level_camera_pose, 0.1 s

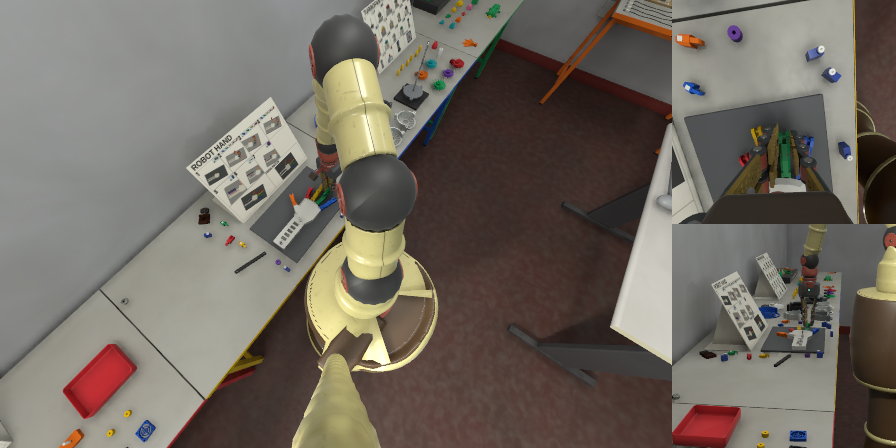R -24 922 575, 0 100 0, 74 0 -67, 16. Camera 974, 0 91 41, 100 0 0
R494730394500600500574500433016

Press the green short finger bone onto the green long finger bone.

R494731394500600500574500433000
